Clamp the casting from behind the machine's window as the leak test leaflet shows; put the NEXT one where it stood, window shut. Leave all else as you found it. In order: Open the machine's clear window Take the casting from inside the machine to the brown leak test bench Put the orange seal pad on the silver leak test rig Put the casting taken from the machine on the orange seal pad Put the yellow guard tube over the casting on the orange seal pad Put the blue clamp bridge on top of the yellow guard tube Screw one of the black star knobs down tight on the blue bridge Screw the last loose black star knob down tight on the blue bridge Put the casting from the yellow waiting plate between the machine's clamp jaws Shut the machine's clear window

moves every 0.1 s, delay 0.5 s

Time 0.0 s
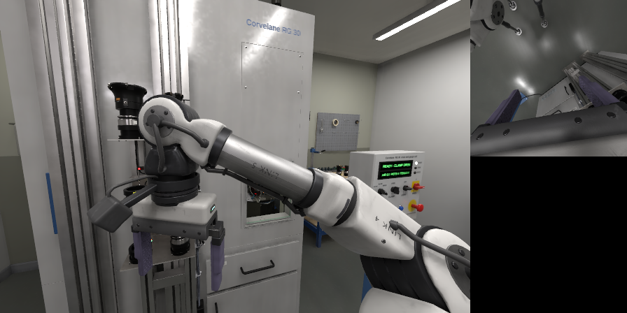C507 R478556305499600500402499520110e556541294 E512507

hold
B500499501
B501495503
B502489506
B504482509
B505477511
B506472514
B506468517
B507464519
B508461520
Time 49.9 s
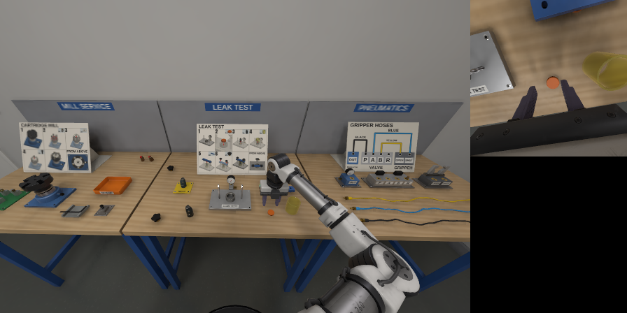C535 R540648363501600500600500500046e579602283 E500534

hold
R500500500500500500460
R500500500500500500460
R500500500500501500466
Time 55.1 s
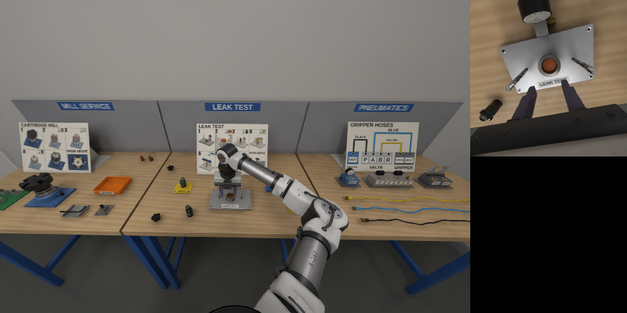C535 R492641370500600501600500501052e559595312 E500534

R448493492500493501500e462493522
R448493492499493501500e461494520
R459495494500494501500e468495515
R479496497
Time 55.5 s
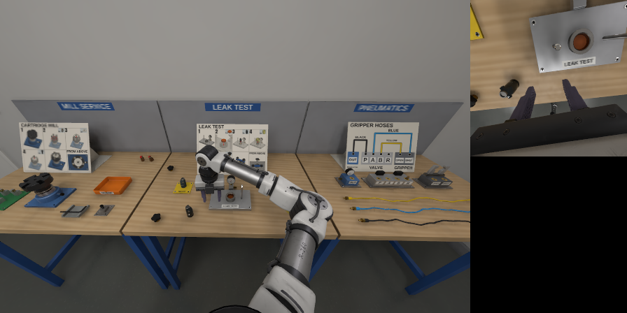C535 R473638362500600500600500510052e552594317 E500534

R496499499500499500500
hold
hold
hold
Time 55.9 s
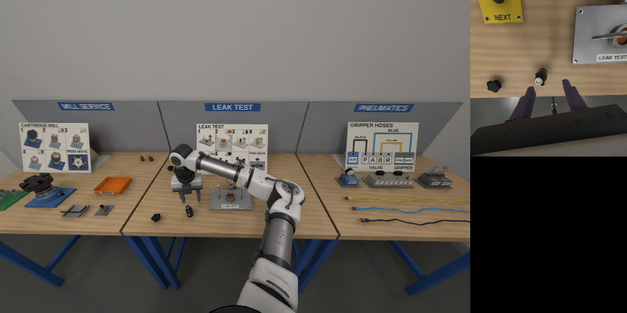C535 R452635359500600499598500520052e537592327 E500534

R501513501
R503526502
R503529502
R501523501
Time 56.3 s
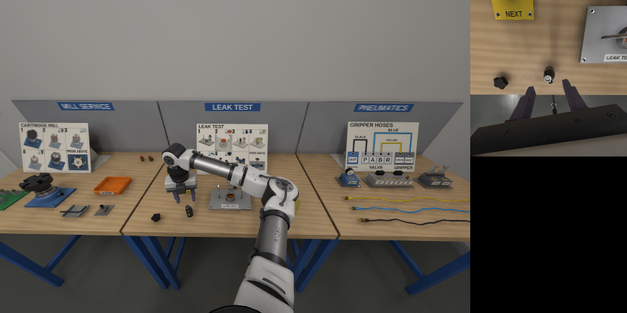C535 R449634359500600500598500522052e532591328 E500534

R500519500
R500519500
R501519500
R500517500
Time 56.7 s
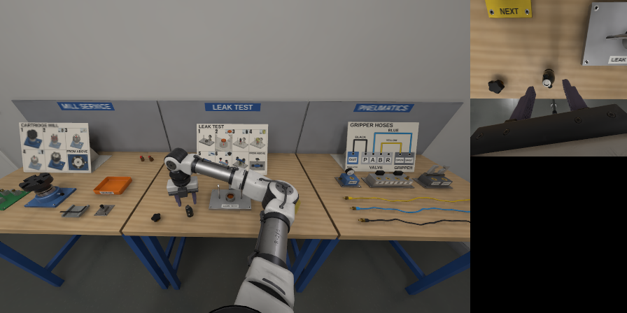C535 R450641359500600500598500522052e533594328 E500534

R500510500
R500504500
hold
R500500500500500500460
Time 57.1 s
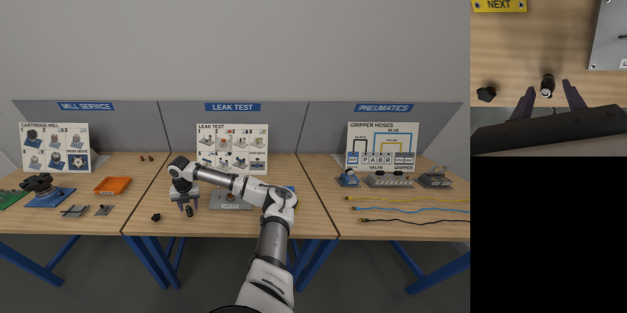C535 R450649359500600500598500522052e533598327 E500534

R500499500500500500460
R500499500500500500460e502496500
R500500500500500500460
R500500500500500500468
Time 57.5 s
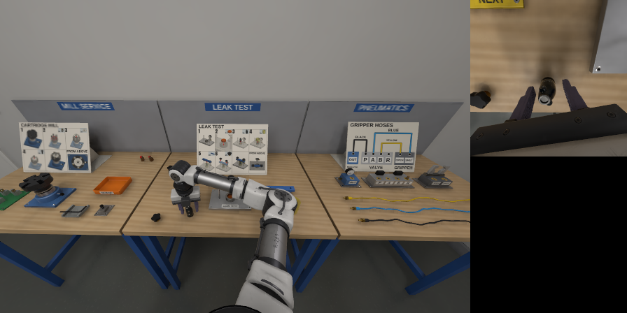C535 R450653359500600500598500522052e533601326 E500534

hold
hold
hold
hold
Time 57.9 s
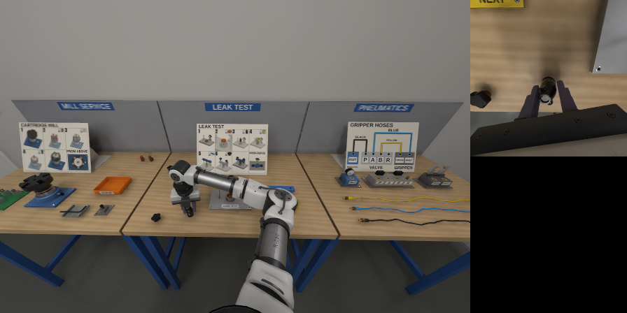C535 R450653359500600500598500522030e534601327 E500534

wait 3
R513487502
R526476504
R540474506
R546481506e535490483
R550486507e535490481
R550488508
R550490508
